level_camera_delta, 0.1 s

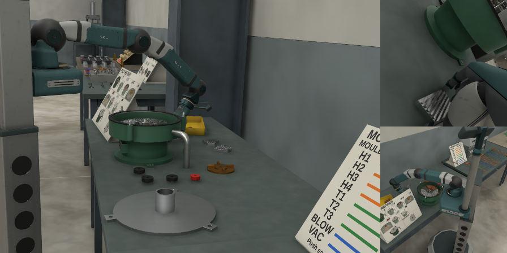R -45 467 1795, -13 99 11, -65 0 -76, 43, tips 15 7 125, 15 86 126, 6 44 74. Base. Camera 482, 1 23 97, 100 -4 0

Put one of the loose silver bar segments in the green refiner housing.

R500500500500500500493t500505500i500493500m500500501 B500500500
